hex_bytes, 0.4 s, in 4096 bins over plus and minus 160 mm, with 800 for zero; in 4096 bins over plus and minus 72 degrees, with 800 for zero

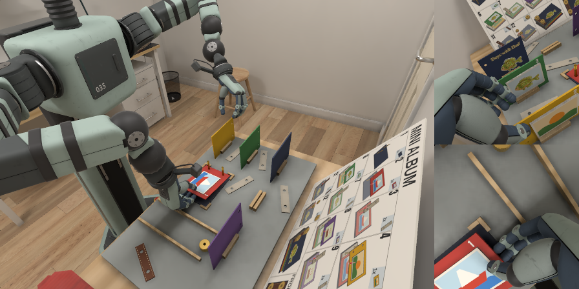R -104 490 411, 44 62 65, -34 79 -51, 9, tips 13 28 104, 18 50 105, 4 49 105, -11 49 102. L 5 410 653, -21 91 -36, -83 3 56, 30, tips 12 -18 104, 18 -61 106, 4 -61 106, -11 -61 102. Base. Camera 534, -5 63 77, 100 8 0

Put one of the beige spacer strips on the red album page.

8CA76A73C6F67726DEE0080080080080080E80180081C8007FF82B8017FB7FF7FF800800800A07800800800800800800800800800800800800800800800
